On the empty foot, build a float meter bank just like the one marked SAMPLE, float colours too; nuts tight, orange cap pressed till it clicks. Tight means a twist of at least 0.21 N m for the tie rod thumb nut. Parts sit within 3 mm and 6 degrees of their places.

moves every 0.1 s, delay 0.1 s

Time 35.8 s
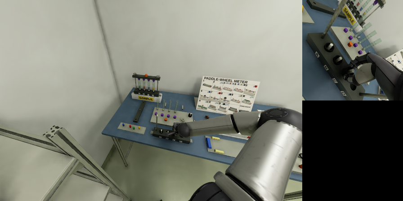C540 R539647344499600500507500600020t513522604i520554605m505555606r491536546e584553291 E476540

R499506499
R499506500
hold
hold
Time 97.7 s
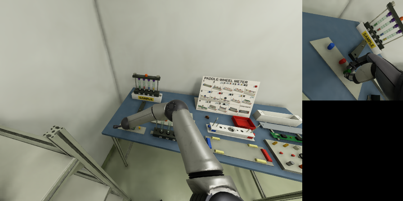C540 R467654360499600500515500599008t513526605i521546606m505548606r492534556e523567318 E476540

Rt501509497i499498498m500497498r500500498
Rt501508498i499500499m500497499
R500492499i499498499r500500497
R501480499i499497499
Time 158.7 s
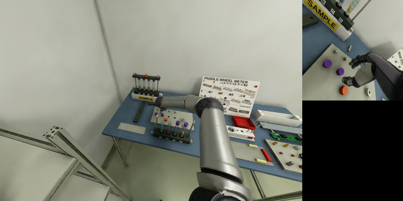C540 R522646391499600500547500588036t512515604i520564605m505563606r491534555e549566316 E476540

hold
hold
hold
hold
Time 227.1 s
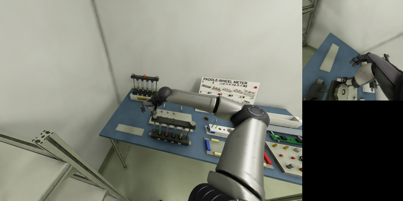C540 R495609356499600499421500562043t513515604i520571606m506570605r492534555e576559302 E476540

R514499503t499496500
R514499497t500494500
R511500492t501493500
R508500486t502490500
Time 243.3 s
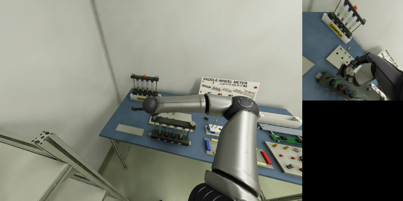C540 R504610348498600501539500592021t510522604i520554606m505556605r492536547e567553306 E476540

R500499498
hold
hold
R499499498500498500500t509526490i497485494m500488495
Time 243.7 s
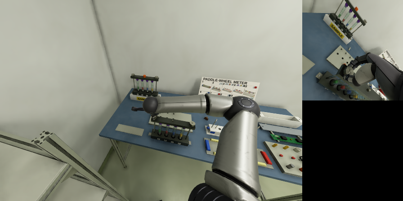C540 R504610348499600501535500594021t512522604i520555606m505556605r492536547e568554306 E476540

R499499498500497500500t504510498i499494499m500495499
Rt500499500i500501500m500501500
Rt500498500i500502500m500502500
Rt500497500i500503500m500503500
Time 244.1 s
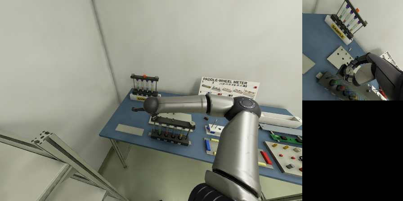C540 R504610348499600501532500595025t512520604i520557606m505558605r492536547e569554306 E476540

Rt500496500i500503500m500503500
Rt500490500i500511499m500511500r500499503
Ri499511499r500498505
Ri500507500m500506500r500499507
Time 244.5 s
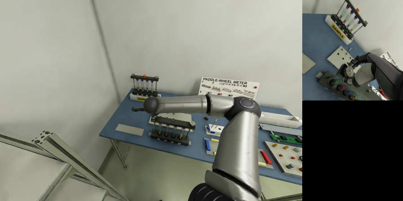C540 R504610348499600500532500595039t512513604i520565606m505566606r492535548e569554306 E476540

Rt501498500i500502500r500499505
Rr500500503
R500494499500498500500r500500502
R501484499500496500500
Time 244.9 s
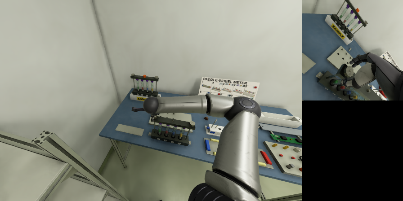C540 R504610348499600500532500595047t513510604i520569605m505569605r492534554e569554306 E476540

R506478498500489500500
R515479496501481500500
R523486493500473500500t500499500i500501500
R530493491500468500500
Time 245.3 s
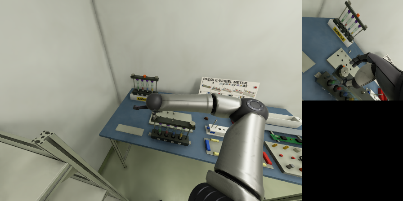C540 R507604348499600500518500598047t513510604i520569605m505569605r492534555e577556300 E476540

R533497491500465500500
R534499491501464500500
R534500490501464500500
R534500490500464499500
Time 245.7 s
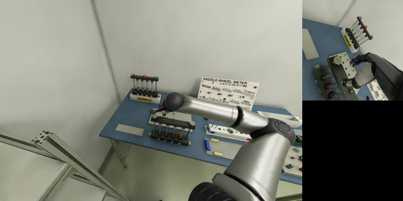C540 R518603345498600500479500598048t513509604i520570605m505569605r492534555e591569287 E476540

R534499490500464499500
R534499491500464499500
R534499491500464500500
R534500492500464500500
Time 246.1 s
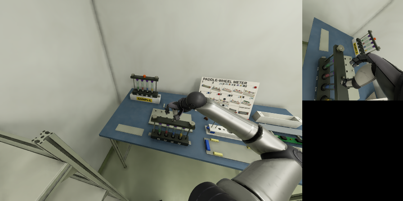C540 R530603343499600499442500581048t513509604i520570605m505569605r492534555e597582276 E476540

R534500492500464500500
R534500491501464500500
R534499491501463500500
R535499490500463499500
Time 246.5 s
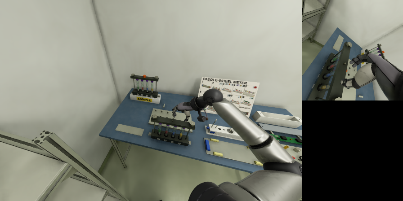C540 R541603340499600499414499551048t513509604i520570605m505569605r492534555e598587271 E476540

R534501491500464499500
R531505492500466499500
R524511494500471499500
R515517496500480499500
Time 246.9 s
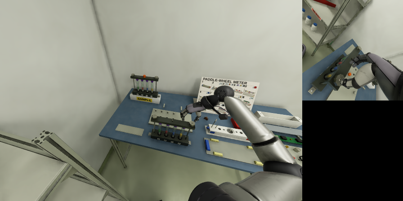C540 R552604337499600499401499513048t513509604i520570605m505569605r492534555e597586272 E476540

R506518498500488499500
hold
hold
R499501499
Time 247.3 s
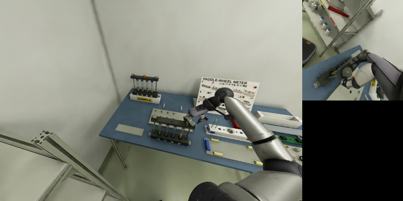C540 R555609337500600499400500498048t513509604i520570605m505569605r492534555e597586272 E476540

hold
hold
R499501500t500505500i500496500m500495500
R499503501i500495500
Rt500505500i500495500m500495500
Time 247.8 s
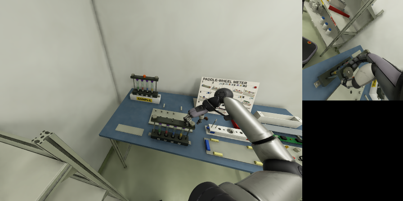C540 R555609337500600499400500498041t513512604i520567605m505566606r492534555e597586272 E476540

Rt500504500i500495500m500495500
R499500500t500504500i500495500m500495500
Rt500504500i500495500m500494500
Rt500504500i500495500m500494500
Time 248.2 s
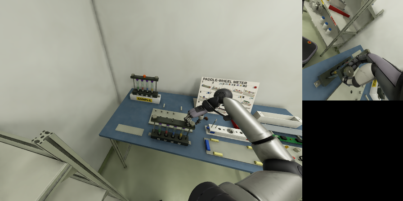C540 R555610337500600499400500498031t513517604i520560605m505559606r492534555e597586272 E476540

Rt500504500i500495500m500494500
Rt500504500i500495500m500497500
Rt500499500i500495500m500500499
Rt500506499i499497499m500495498
Rt501519495i499492497m500489496r500500498
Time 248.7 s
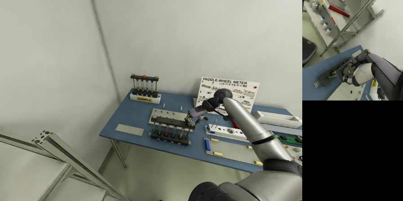C540 R555610337500600499400500498024t513519605i520556605m505556605r492534555e597586272 E476540

Rt502524492i498490496m500487495
Rt502523493r500500497
Ri498489497m499487495
Rr500500498
Rr500500498
Rt503524492r500500498
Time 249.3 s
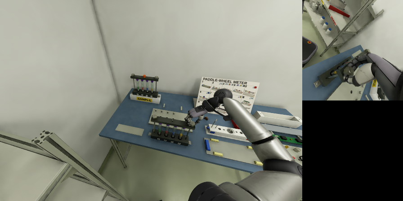C540 R555610337500600499400500498022t512520604i520555605m505555605r492534551e597586272 E476540

R499499500500505500500t504529489i498486495m500485493r500500498
R499499500500512500500t504531487i498485494m500483492r500500498
R499499499500520500500r500500498
R499499499500524500500m499483493r500501498
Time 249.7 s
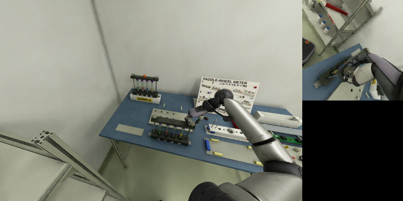C540 R555610337500600499400500508021t512521604i521554605m506555605r492534549e598588270 E476540

R499499499500526500500
R499499499500526500500
R499499500500526500500
R499499500500526500500t507531488m500482492r499501499
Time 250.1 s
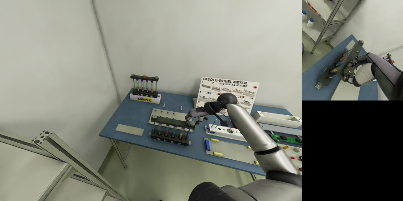C540 R555610337500600499407500537021t511521604i521554605m505556606r492535548e598592265 E476540

R499499500500526500500
R499499499500525500500
R499499499500525500500
R499499499500525500500
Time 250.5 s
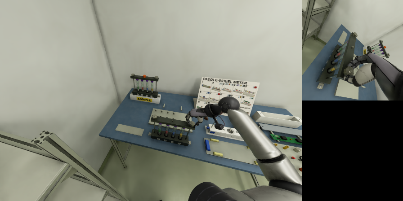C540 R555610337499600499422500563021t511521604i521554605m507556606r491536547e598594260 E476540

R499499499500526500500
R499499498500526500500
R499499498500526500500t508531487
R499499498500526500500
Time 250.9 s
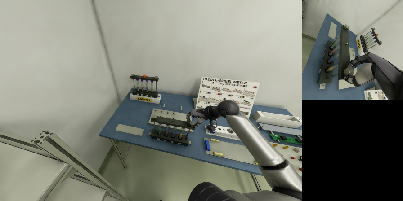C540 R556610336499600499444500583021t511521604i521554605m507556606r491536547e599595257 E476540

R499499498500526500500
R499499498500526500500
R499499498500526500500
R499499498500526500500
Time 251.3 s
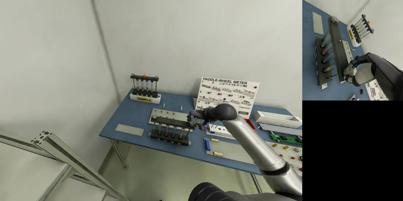C540 R556610336498600500471499596021t512521604i521555605m507556606r491536547e599595255 E476540

R499499498500521500500
hold
R499499498499506499500t508531487m497481491
R498499498499502499500
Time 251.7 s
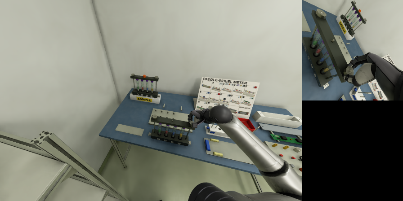C540 R556610336498600501489499599021t513521604i521555605m505556606r491536547e599594256 E476540

hold
Ri497484494m502484492
R499499498500501500500
R499499499500508500500
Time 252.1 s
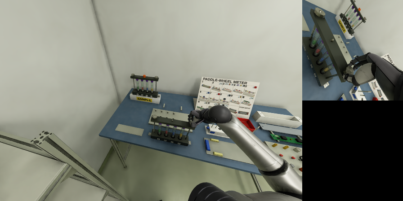C540 R556610336499600500490500600021t516521604i521555605m504554605r491536547e599593256 E476540

R498499499500516500500t503530487e499499507
R498499499499522500500
R498499499499525500500
R498499499500525499500
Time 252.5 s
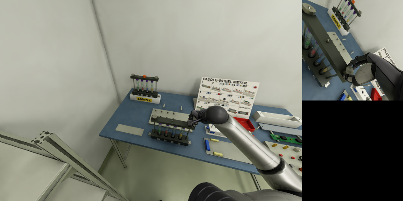C540 R556610336498600500511500599021t515521604i521555605m505555605r491536547e599592259 E476540

R498499499500526499500
R498499499500526499500
R498499499500526500500
R498499500500526500500
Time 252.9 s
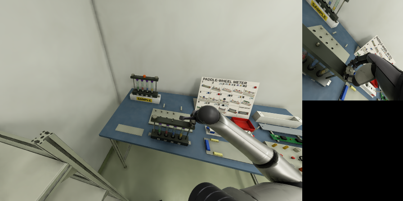C540 R555610336499600501536500593021t514521604i521555605m505555606r491536547e599589263 E476540

R498499500499526500500
R499499500499526500500
R499499499499525499500
R499499499500518499500
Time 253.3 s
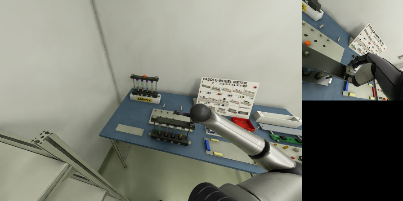C540 R555610336499600501564500577021t513521604i521555605m505555606r491536547e598583272 E476540

hold
hold
hold
hold
R499499499500499500500t503516496i498492498m500491497
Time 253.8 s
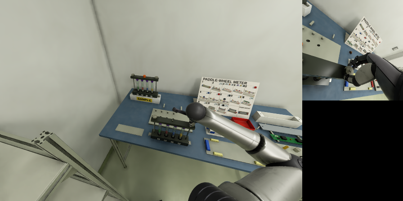C540 R555610336499600501570499571021t513521604i521555605m505555606r491536547e597582274 E476540

R499499499500497500500t500499500i500499500m500499500
Rt500499500i500501500m500501500
Rt500498500i500503500m500502500
Rt500497500i500504500m500503500
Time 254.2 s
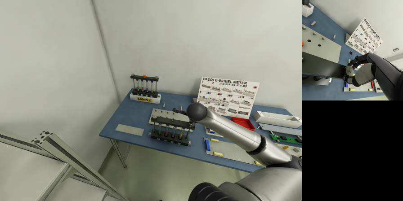C540 R555610336499600501568499573026t513519604i522557605m505558606r491536547e598582273 E476540

R498500499500496500500t500493500i500508500m500508500r500499502
R498500500499480500500t500491500i499511500m500512499r500499504
R499500500499461500500i499508500m500508499r501499504
R500499500500447500500i499504500r501499505
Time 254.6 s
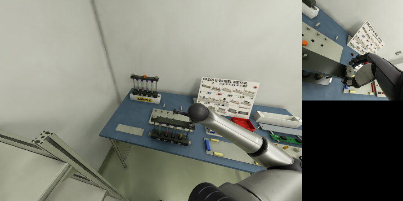C540 R555610336499600500554501584045t512511604i521568605m505568605r491535550e599585269 E476540

R500499499501440500500t500499500r500499505
R499498499501439500500i499500500
R499499500501438500500r500500502e498519477
R499499501501438500500
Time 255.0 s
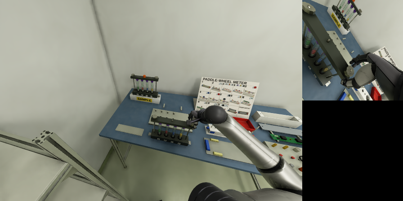C539 R555610336499600499497501600046t512510604i520569605m505569605r491534555e599592259 E476540

R500499501501441501500
R500498501501458501500
hold
hold
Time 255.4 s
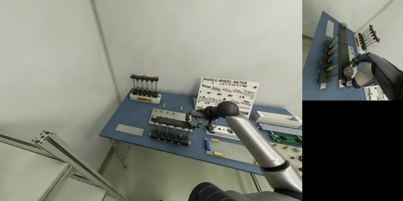C540 R556610337498600499439500579046t512510604i520569605m505569605r492534555e599594257 E476540

hold
hold
hold
R498500499500499499500t500505500i500495500m500495500
hold
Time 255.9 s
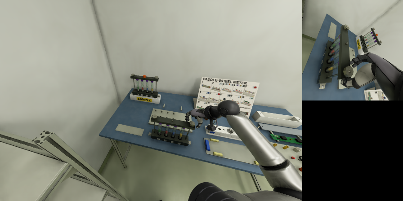C540 R556610337499600499438500578044t512511604i520568605m505568605r492534555e599594257 E476540

Rt500505500i500495500m500495500
Rt500504500i500495500m500495500
Rt500504500i500495500m500495500
Rt500504500i500495500m500495500
